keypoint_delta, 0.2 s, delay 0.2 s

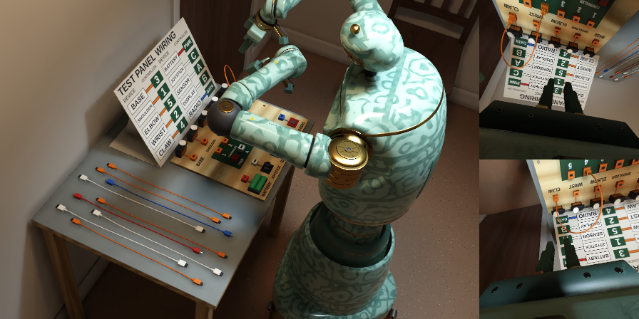R 121 1181 1493, -38 91 15, -38 0 -93, 20. L 100 1178 1296, -64 73 25, -37 -1 -93, 20. Base. Camera 1433, 7 76 65, 100 -9 0

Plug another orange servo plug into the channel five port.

R499500499501500501501500501 L500500500 B538552539
